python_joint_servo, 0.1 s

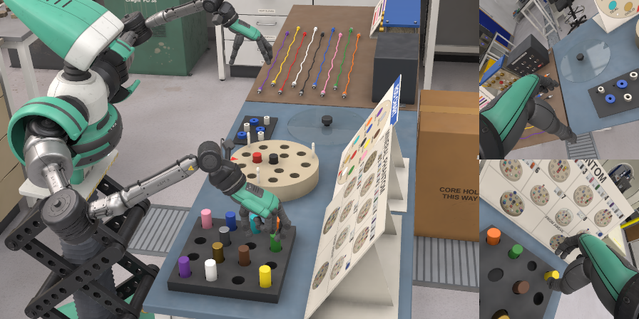R joints 78 59 -48 87 64 -78 17, 614 -369 128, 0 -3 -100, 100 3 0, 47, tips 15 15 124, 24 78 125, 6 77 125, -10 40 66, -21 39 60. L joints 100 100 -68 116 85 -78 25, 429 444 182, 0 0 -100, -99 -13 0, 96, tips 15 12 123, 21 -106 124, 4 -106 125, -13 -107 122, -28 -104 102. Torso joints 230. Base. Camera 849 -1539 1039, -20 83 -52, 98 20 -5
right.servo_j([1.355, 1.037, -0.838, 1.512, 1.120, -1.364, 0.297])
right.gripper.move(0.047)
right.move_thumb(0.015, 0.015, 0.124)
right.move_index(0.024, 0.078, 0.125)
right.move_middle(0.006, 0.077, 0.125)
right.move_ring(-0.010, 0.040, 0.066)
right.move_little(-0.021, 0.039, 0.060)
left.servo_j([1.743, 1.744, -1.183, 2.028, 1.489, -1.359, 0.430])
left.gripper.move(0.096)
left.move_thumb(0.015, 0.012, 0.123)
left.move_index(0.021, -0.106, 0.124)
left.move_middle(0.004, -0.106, 0.125)
left.move_ring(-0.013, -0.107, 0.122)
left.move_little(-0.028, -0.104, 0.102)
torso.move(0.230)
base.move(0.000, 0.000, 0.000)

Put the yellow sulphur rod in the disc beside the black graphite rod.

right.servo_j([1.319, 1.050, -0.822, 1.433, 1.142, -1.315, 0.266])
right.gripper.move(0.040)
right.move_thumb(0.015, 0.019, 0.124)
right.move_index(0.024, 0.073, 0.125)
right.move_middle(0.006, 0.074, 0.125)
right.move_ring(-0.010, 0.040, 0.067)
